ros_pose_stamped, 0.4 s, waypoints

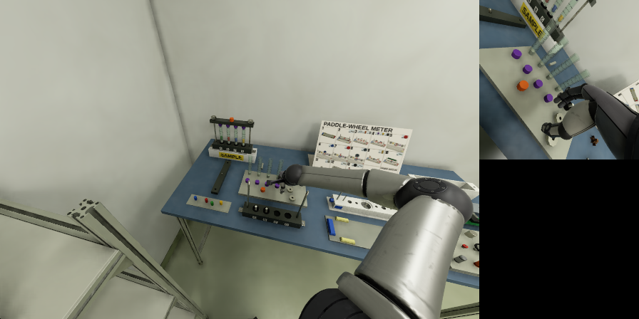R 487 -403 945, -1 1 -100, 86 -51 -1, 40, tips 12 13 105, 20 66 105, 5 66 106, -9 33 56. Base. Head -24 40. Camera 128 -38 1507, 70 -31 -64, -41 -91 0
pose: {position: {x: 0.4868, y: -0.4028, z: 0.9454}, orientation: {x: -0.868, y: -0.496, z: 0.001, w: 0.005}}
gripper: {position: 0.0404}
thumb: {thumb_x: 0.0123, thumb_y: 0.0128, thumb_z: 0.1045}
index: {index_x: 0.0198, index_y: 0.0657, index_z: 0.1053}
middle: {middle_x: 0.0055, middle_y: 0.0658, middle_z: 0.1055}
ring: {ring_x: -0.0086, ring_y: 0.0334, ring_z: 0.0557}
base: {forward: 0.0000, left: 0.0000, turn_left: 0.000}
head: {pan: -0.420, tilt: 0.696}

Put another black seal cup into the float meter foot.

pose: {position: {x: 0.5375, y: -0.5101, z: 0.9344}, orientation: {x: -0.858, y: -0.514, z: 0.002, w: 0.002}}
gripper: {position: 0.0403}
thumb: {thumb_x: 0.0125, thumb_y: 0.0133, thumb_z: 0.1045}
index: {index_x: 0.0198, index_y: 0.0659, index_z: 0.1054}
middle: {middle_x: 0.0054, middle_y: 0.0654, middle_z: 0.1055}
ring: {ring_x: -0.0086, ring_y: 0.0334, ring_z: 0.0558}
base: {forward: 0.0000, left: 0.0001, turn_left: 0.000}
